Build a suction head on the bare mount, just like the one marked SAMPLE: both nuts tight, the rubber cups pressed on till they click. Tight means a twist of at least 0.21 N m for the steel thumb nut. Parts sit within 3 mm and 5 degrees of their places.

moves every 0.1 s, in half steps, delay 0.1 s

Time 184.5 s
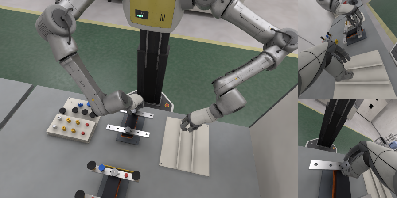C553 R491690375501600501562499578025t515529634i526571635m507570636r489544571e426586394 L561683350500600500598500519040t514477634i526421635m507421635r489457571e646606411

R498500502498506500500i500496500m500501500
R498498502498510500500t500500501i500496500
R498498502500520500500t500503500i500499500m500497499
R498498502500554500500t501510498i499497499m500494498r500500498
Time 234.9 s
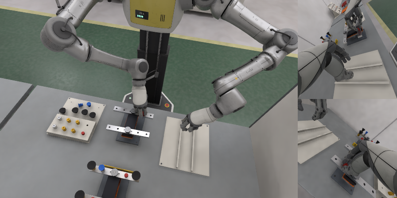C553 R503690373505600494501494400006t516538634i526559636m507561635r488547560e423598396 L561683350500600500598500519040t514477634i526421635m507421635r489457571e646606411

Rt499516494
Rt499516495
Rt499516495
Rt499512496i499494497m500494497
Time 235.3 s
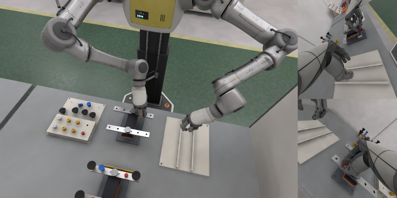C553 R503691373506600494501494400006t516538634i526559636m507561635r488547560e422599396 L561683350500600500598500519040t514477634i526421635m507421635r489457571e646606411

Rt500504499i500498499m500498499
Rt500500499i500501500m500501500
Rt500499500
Ri499501500m500501500
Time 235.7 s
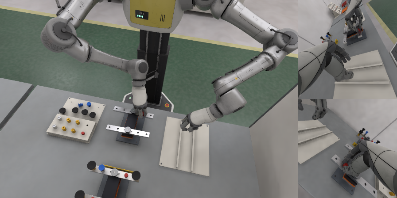C553 R503691373506600494501494400009t516537634i526560636m507562635r488547560e422599396 L561683350500600500598500519040t514477634i526421635m507421635r489457571e646606411

Rt500499500i500501500m500501500
Rt500498500i500503500m500503500
Rt499494500i500509500m500508500r500499503
Rt499492500i499512500m500510500r501497507
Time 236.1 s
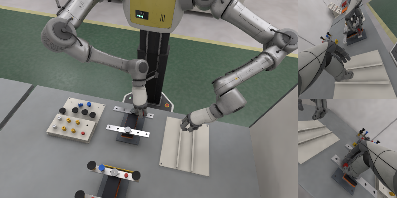C553 R504691373506600494501493400013t516535634i526563636m507565635r488547560e422599396 L561683350500600500598500519040t514477634i526421635m507421635r489457571e646606411

Rt499494500i500508500m500507500r501497507
Rt500498500r500498507
hold
R496496501r500500503
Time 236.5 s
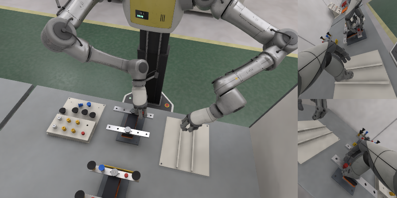C553 R504691373506600494501493400028t515528634i526572636m507573635r489543569e422599396 L561683350500600500598500519040t514477634i526421635m507421635r489457571e646606411

R482472497
R465452492500502502500
R432468483502502502500e447454515
R403498474e428466529
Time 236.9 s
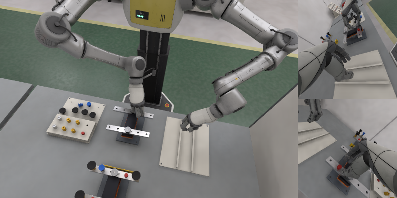C553 R498685371505600493501493400028t515528634i526572636m507573635r489544571e419595397 L561683350500600500598500518040t514477634i526421635m507421635r489457571e646606411

R390510469502502502500e421478537
R389512471504502503500e429482539
R393510470e435480540
R396510468502502502500e443482539
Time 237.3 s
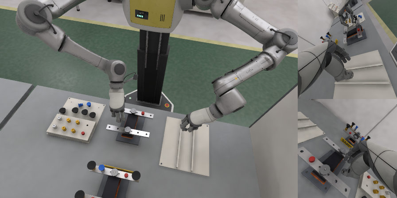C553 R475687364503600496500496400028t515528634i526572636m507573635r489544571e402588404 L560683350500600500598500518040t514477634i526421635m507421635r489457571e646606411

R396512466502502502500e447484538
R394512466502502502500e453488537
R394512466504502503500e460490534
R398508467e467490529
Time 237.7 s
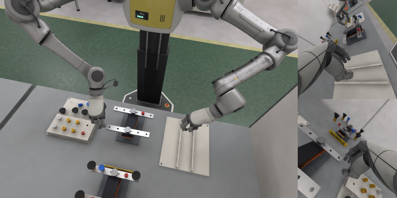C553 R452690356501600497499497400028t515528634i526572636m507573635r489544571e390585413 L561683350500600500598500519040t514477634i526421635m507421635r489457571e646607411

R399514473502502502500e471498528
R403516476502502502500e476504522
R434530485
R466542494500500502500
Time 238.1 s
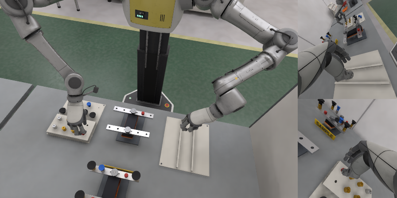C553 R431694350500600500498500400028t515528634i526572636m507573635r489544571e383583420 L560683350500600500598500519040t514477634i526421635m507421635r489457571e646606411

R488528500
R498510502
hold
hold
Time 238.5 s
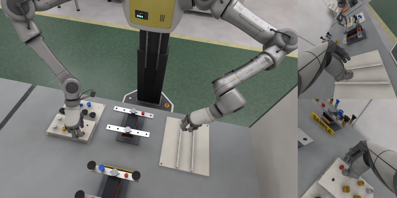C553 R428699349499600500498500400028t515528634i526572636m507573635r489544571e382588421 L560683350500600500598500518040t514477634i526421635m507421635r489457571e646606411

hold
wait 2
R502498500
hold
hold
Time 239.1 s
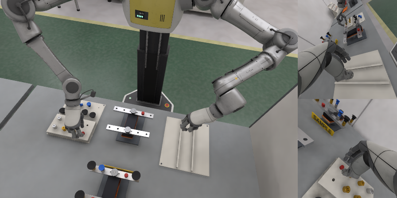C553 R429699349499600499498499400028t515528634i526572636m507573635r489544571e382589421 L560683350500600500598500519040t514477634i526421635m507421635r489457571e646606411

hold
R499514504
R499530504
R499530504
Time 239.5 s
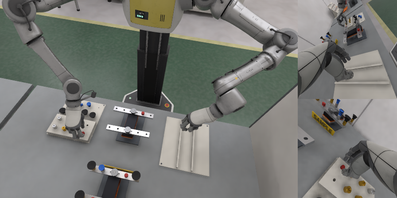C553 R429702349499600499498499400028t515528634i526572636m507573635r489544571e383590420 L561683350500600500598500518040t514477634i526421635m507421635r489457571e646606411

R497518504
R497510504
R499506504
hold
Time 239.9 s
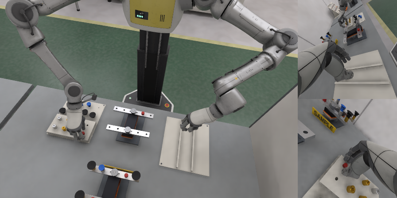C553 R429706349499600500498500400028t515528634i526572636m507573635r489544571e383594421 L560683350500600500598500518040t514477634i526421635m507421635r489457571e646606411

R500500502
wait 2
Rt500502500i500497500m500498500
Rt501505500i500494500m500495500
Rm500495500
Rt501504500i500494500m500495500
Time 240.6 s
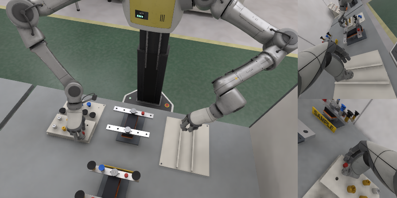C553 R429706349499600499498499400024t515530634i526570636m507571635r489544571e383595421 L560683350500600500598500519040t514477634i526421635m507421635r489457571e646606411

Rt501504500i500494500m500495500
R500498502t501504500i500494500m500495500
R502490502t501504500i499493500m500495500e505490493
R502466502t501504500i499493500m500495500e504466490
